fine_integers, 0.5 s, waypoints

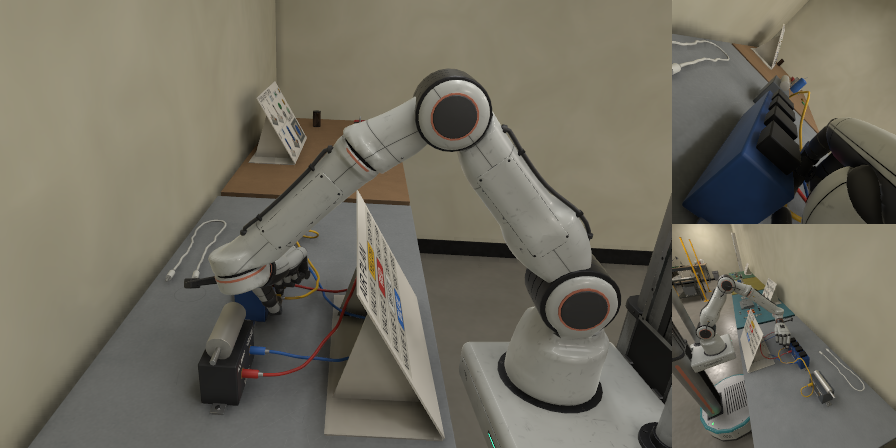R 537 -267 898, -23 -31 -92, -13 -93 34, 1, tips 25 51 155, 26 82 158, 9 64 89, -14 61 79, -31 59 72. Base. Camera 479 699 1509, -5 -91 -41, -100 4 3
53667,-26671,89765,27819,-2341,-2990,69,2484,5090,15511,2583,8206,15805,918,6373,8882,-1441,6114,7936,-3116,5905,7222,0,0,0

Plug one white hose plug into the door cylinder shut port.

53607,-26689,89681,27814,-2326,-3013,1453,2490,4134,15408,2415,9238,15677,918,6164,10240,-1429,5813,8606,-3057,5721,7870,-7,1,-1
